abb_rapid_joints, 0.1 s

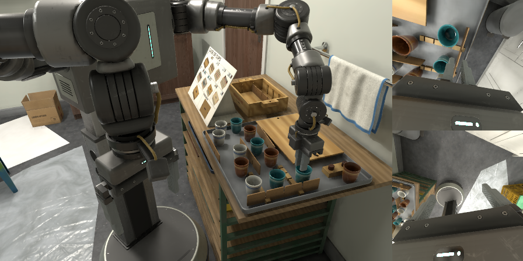R joints 113 34 -107 97 -84 18 151, 544 -276 358, 0 0 -100, 0 -100 0, 110. L joints 90 26 -120 80 -61 5 26, 577 268 124, 0 0 -100, 87 -49 -1, 17. Torso joints 807. Base. Camera 863 -449 718, -62 58 -53, 71 70 -7
T_ROB_R: MoveAbsJ [113.1,34.0,-106.9,96.7,-84.2,18.4,150.8], vmax, fine, tool0;
T_ROB_R: g_MoveTo 110.0;
T_ROB_L: MoveAbsJ [90.3,26.4,-119.6,79.7,-61.3,5.4,25.5], vmax, fine, tool0;
T_ROB_L: g_MoveTo 16.9;
Set_torso [806.6];
Set_base [0.0,0.0,0.0];

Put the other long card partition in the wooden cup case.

T_ROB_R: MoveAbsJ [111.9,34.1,-107.1,97.3,-83.3,17.2,151.5], vmax, fine, tool0;
T_ROB_L: MoveAbsJ [86.8,23.9,-120.4,74.6,-58.3,5.1,22.0], vmax, fine, tool0;
Set_torso [818.6];
